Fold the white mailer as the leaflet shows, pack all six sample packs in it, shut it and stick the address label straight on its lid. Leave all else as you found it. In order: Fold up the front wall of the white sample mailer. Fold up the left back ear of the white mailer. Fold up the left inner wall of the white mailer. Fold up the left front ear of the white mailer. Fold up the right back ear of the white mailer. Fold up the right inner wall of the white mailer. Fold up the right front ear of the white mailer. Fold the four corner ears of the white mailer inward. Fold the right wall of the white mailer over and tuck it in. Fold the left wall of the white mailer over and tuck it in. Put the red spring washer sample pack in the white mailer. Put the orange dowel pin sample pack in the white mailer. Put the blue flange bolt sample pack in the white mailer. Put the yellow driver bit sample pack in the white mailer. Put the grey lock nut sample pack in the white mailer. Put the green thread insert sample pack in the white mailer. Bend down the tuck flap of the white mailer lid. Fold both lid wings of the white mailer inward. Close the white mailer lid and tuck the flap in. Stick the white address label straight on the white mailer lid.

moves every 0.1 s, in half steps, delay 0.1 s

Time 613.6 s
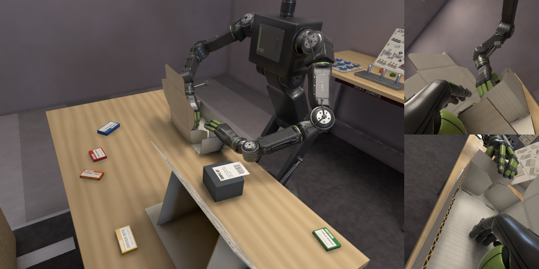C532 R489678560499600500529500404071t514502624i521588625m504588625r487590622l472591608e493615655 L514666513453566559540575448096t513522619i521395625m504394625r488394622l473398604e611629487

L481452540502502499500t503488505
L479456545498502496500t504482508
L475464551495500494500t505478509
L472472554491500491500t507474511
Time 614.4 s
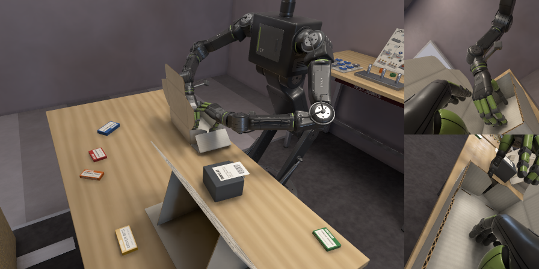C532 R489678560499600500529500404071t514502624i521588625m504588625r487590622l472591608e492615655 L506654530462579548548561437089t518498627i521395625m504394625r488394622l473398603e606622481

L490500518t497511497
Lt497513497
L498500501
Ll499498499
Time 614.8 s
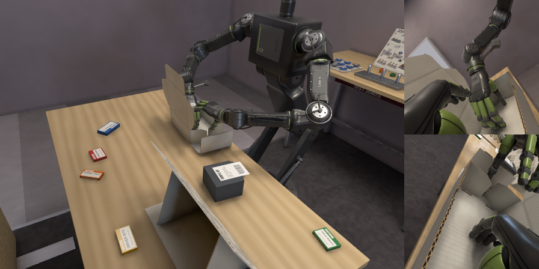C532 R489678560499600500529500404071t514502624i521588625m504588625r487590622l472591608e493614655 L505655532463580547548560437096t516511623i521395625m504394625r488394622l473398603e605622482

hold
L497498499499500498500t500501500
hold
L499492498497500499500t500489501i500512501m500512500r500512500l500509505
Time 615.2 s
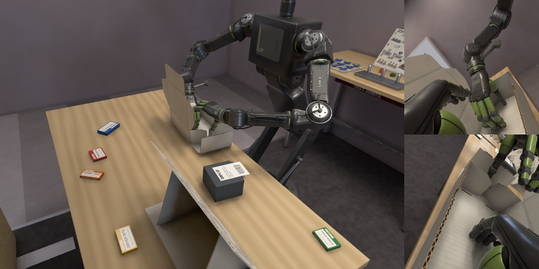C532 R489678560499600500529500404071t514502624i521588625m504588625r487590622l472591608e493614655 L505654532463580547549560436096t515512623i521395625m504394625r488394622l472396602e605622481

L499478498496500495500t500487502
L499464498493500494500t500486501i500512500m500511500r500511500l500509504
L500460496492500493500i500509500m500512500r500512500l501509503
L503462492490500493500i500511500m500512500r500512500l500509502
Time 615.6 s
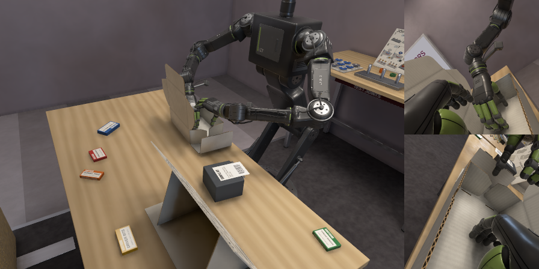C532 R489678560499600500529500404071t514502624i521588625m504587625r487590622l472591608e493614655 L505648531466584543551555434071t515496626i521411626m504409625r488409622l472408608e604617478

L506466489490500492500t500497499i500511500m500512500r500512500l500516501
L506474484490502492500t500491500i500510500m500512500r500512500l500513500
L506482480490504492500t500490500i500510500m500511500r500511500l500510500
L509490476487506491500t500491500i500506500m500505500r500505500
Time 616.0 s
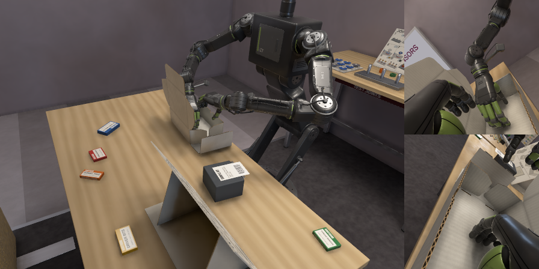C532 R489678560499600500529500404071t514502624i521588625m504587625r487590622l472591608e493614655 L507643527472589537553546429049t515489625i521425626m504425626r488425622l473424609e604610474

L513496474487506491500t500491500i500504500m500504500r500503500
L514498472487506491500t500497499i500504499e499472487
L513500470487506491500t501485497i500510498m500506499
L513500470487506491500t500496499i500502499m500501499
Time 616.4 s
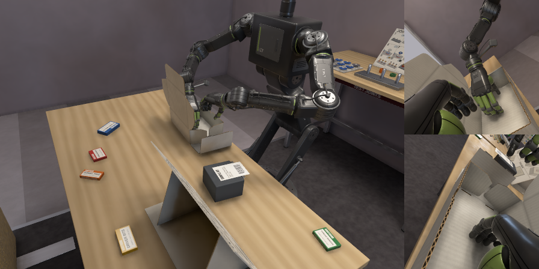C532 R489678560499600500529500404071t514502624i521588625m504587625r487590622l472591608e493614655 L510642520479594528552535422034t516479624i521432625m504430625r488428622l473426609e603604471

L514502474487506491500t501485498i500505499m500503499
L514500472485506491500t499503501i500494501m500497500
L514500472485506491500m500498501
L512500473487506491500
